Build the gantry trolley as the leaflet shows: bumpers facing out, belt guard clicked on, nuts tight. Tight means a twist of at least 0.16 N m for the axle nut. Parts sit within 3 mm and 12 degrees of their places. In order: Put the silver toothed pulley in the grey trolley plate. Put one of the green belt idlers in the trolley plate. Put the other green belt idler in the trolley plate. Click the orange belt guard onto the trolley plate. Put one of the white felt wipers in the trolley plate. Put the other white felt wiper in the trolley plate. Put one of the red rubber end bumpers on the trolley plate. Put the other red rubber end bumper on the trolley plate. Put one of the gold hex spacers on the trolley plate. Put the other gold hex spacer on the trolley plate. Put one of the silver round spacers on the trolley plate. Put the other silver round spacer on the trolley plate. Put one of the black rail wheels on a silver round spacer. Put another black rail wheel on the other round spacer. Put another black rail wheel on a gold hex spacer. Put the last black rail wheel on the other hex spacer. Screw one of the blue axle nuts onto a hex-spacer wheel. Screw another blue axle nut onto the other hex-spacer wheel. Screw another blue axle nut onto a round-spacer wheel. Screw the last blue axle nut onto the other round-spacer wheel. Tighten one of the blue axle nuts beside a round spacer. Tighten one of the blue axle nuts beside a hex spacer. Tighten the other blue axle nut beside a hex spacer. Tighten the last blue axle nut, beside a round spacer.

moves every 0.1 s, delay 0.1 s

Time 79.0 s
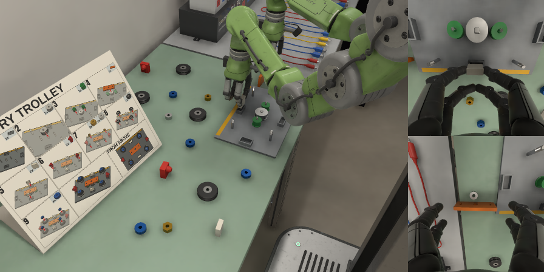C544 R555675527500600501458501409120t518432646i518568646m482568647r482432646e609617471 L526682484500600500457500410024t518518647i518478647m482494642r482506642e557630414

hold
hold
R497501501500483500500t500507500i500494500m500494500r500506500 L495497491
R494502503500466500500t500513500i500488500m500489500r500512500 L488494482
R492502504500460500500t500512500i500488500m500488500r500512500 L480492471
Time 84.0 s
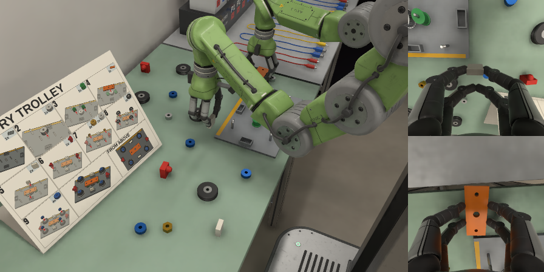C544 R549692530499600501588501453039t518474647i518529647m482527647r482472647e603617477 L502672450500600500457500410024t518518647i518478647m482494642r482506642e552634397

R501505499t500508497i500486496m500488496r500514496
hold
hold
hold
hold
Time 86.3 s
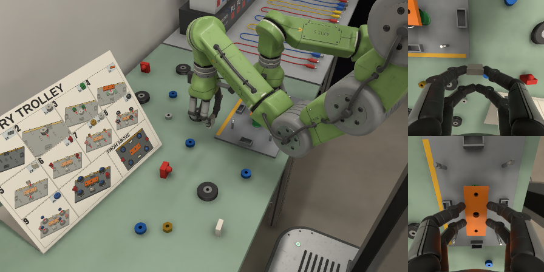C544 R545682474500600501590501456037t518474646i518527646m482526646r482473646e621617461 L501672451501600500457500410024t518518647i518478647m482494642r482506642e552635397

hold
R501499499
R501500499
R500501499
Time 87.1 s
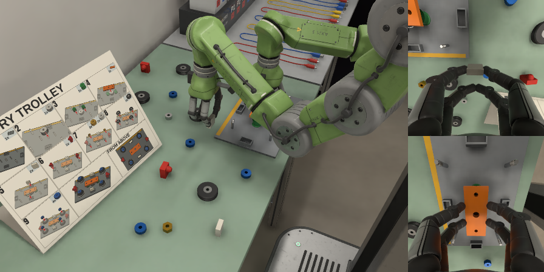C544 R545682474500600500591500459037t518474646i518527646m482526646r482473646e621617461 L501672450500600500457500410024t518518647i518478647m482494642r482506642e552635397

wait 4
R501500500
hold
hold
hold
R501500499
R500502499
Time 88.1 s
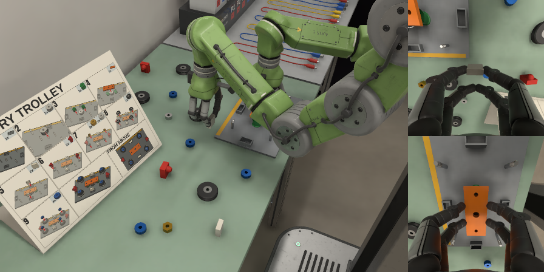C544 R545682475500600500591500459037t518474646i518527646m482526646r482473646e621617461 L501672450500600500457500410024t518518647i518478647m482494642r482506642e552635397

R500503499
R501503499
R501504499
R501504499
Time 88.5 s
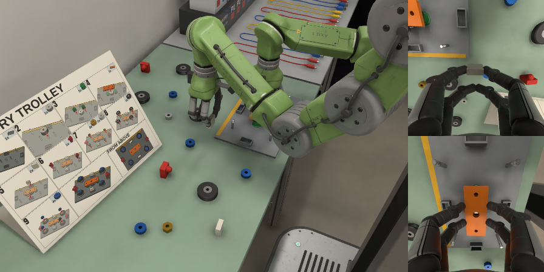C544 R545684474500600500591500458037t518474646i518527646m482526646r482473646e621618461 L501672450500600500457500410024t518518647i518478647m482494642r482506642e552635397

R501503499
R500503499
R500503500
hold
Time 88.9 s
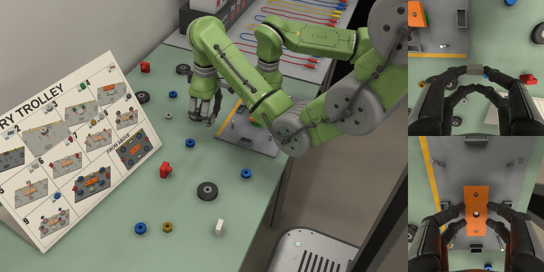C544 R545685474500600500591500459037t518474646i518527646m482527646r482473646e621618461 L502672450500600500457500410024t518518647i518478647m482494642r482506642e552635397

R501502499
hold
hold
R500499500
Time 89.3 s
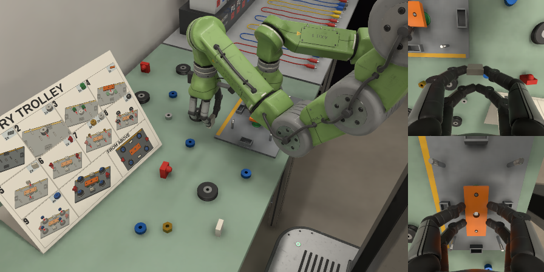C544 R545685475499600500591501459037t518474646i518527646m482527646r482474646e621618461 L501672451500600500457500410024t518518647i518478647m482494642r482506642e552635398

hold
R500500499
hold
R501499500
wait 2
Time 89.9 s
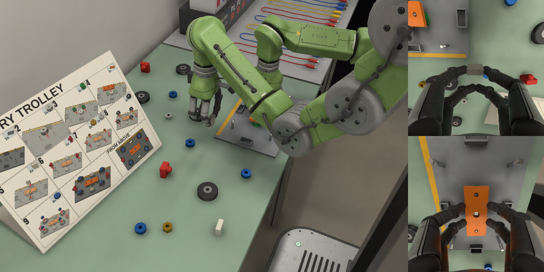C544 R545685475500600500591500459037t518474646i518528646m482527646r482474646e621618461 L501672450500600500457500410024t518518647i518478647m482494642r482506642e552635397

hold
R501501499t500506498i500491498m500492498r500509498
R501503499500499500500t500502500i500497500m500498500r500503500
Rt500499500i500501500m500501500r500499500
Rt500498500i500501500m500501500r500498500
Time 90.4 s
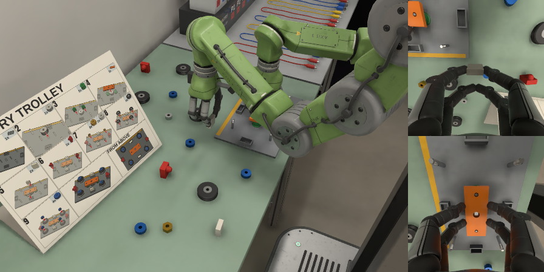C544 R545685475499600500591501459038t518474646i518529646m482528646r482473646e621618461 L502672450500600500457500410024t518518647i518478647m482494642r482506642e552635397

Rt500498500i500502500m500502500r500498500
Rt500498500i500502500m500502500r500498500
Rt500494500i500506500m500506500r500494500
Rt500494500i500505500
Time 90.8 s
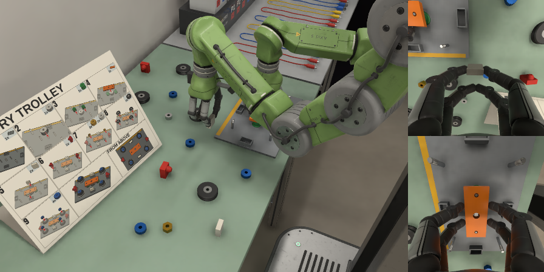C544 R545686475500600500591500459043t518471646i518531646m482530646r482471646e621619461 L501672451501600500457500410024t518518647i518478647m482494642r482506642e552635397

Rt500495500
R500498500 L502499500
R500489500 L506501507
R500479504 L511503517
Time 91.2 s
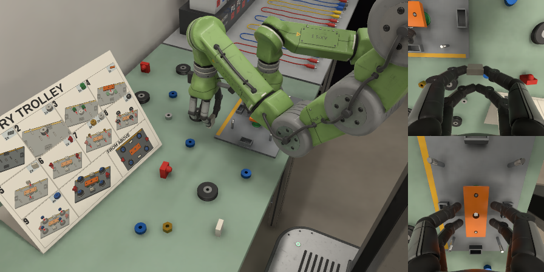C544 R545686475500600500591500459053t518466646i518535646m482534646r482466646e621619461 L502672451500600500457500410024t518518647i518478647m482494642r482506642e552635397

R499476522 L520506529
R498479542e486497504 L528509538e503499508
R500487554e483500507 L532511543e507496518
R505495559 L533512544e507494520
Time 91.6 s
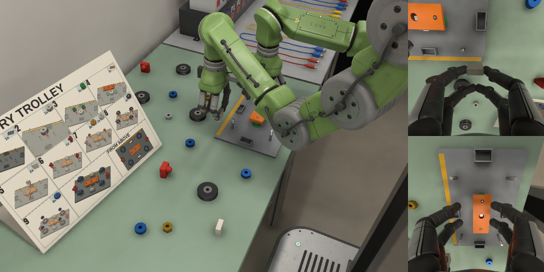C544 R544676487499600500591501459053t518466646i518535646m482534646r482466646e616616462 L511676464500600500457500410024t518518647i518478647m482494642r482506642e554633405

R510497561 L532508540e506493520
R515497559e487503514 L528503534e506493518
R518498553502501500500 L521500525e504494514
R519498545 L514499516e502496509
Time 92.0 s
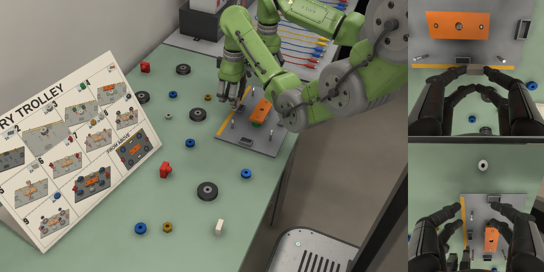C544 R548675510499600499591500459053t518466646i518535646m482534646r482466646e611616467 L522679480500600499457499410024t518518647i518478647m482494642r482506642e556631412

R516498533 L507499507e501498504
R511499522 Le500499500
R506499510 L500503498
R502499502 L499506498
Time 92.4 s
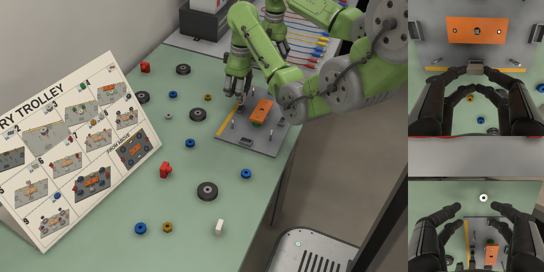C544 R555675526499600500591501458053t518466646i518535646m482534646r482466646e609616472 L526679484500600500457500410024t518518647i518478647m482494642r482506642e557630414

L499506498
L500503499
hold
hold
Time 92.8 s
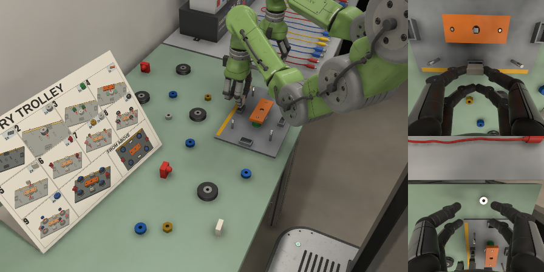C544 R555675527500600500591501458053t518466646i518535646m482534646r482466646e609616471 L526682484501600500457500410024t518518647i518478647m482494642r482506642e557630414

hold
hold
hold
R500499498
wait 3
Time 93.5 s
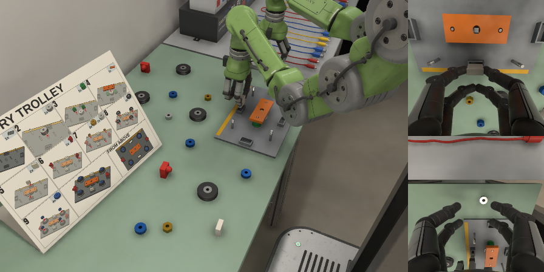C544 R555675526500600500591501458053t518466646i518535646m482534646r482466646e609616471 L526682484500600500457500410024t518518647i518478647m482494642r482506642e557630414

L501501498500501500500
L500503498
L500504498
L500504499
L500505499
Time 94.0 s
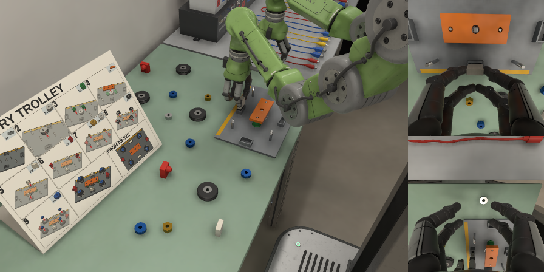C544 R555675526500600500591501458053t518466646i518535646m482534646r482466646e609616471 L526683484500600500456500410024t518518647i518478647m482494642r482506642e557630414

L501505499
L501505499
L501505499t500484494i500526490r500492497
L500505498
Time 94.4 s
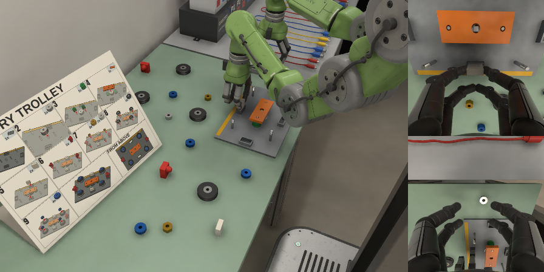C544 R555675526500600500591501458053t518466646i518535646m482534646r482466646e609616471 L526686484501600500456500410024t518518647i518478647m482494642r482506642e557630414

L500504498
L501503498
hold
Lt500484494i500524490m500507497r500493497
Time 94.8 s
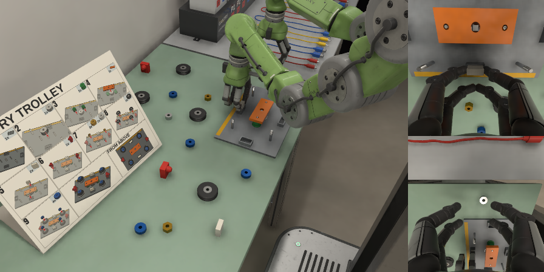C544 R555675526500600500591501458053t518466646i518535646m482534646r482466646e609616471 L526687484501600500456500410024t518518647i518478647m482494642r482506642e557630414

hold
hold
Lt500492497i500513496m500503498r500497498
L501501499500499500500t500499500i500500501m500501500r500499500
Lt500501500i500499500m500499500r500501500
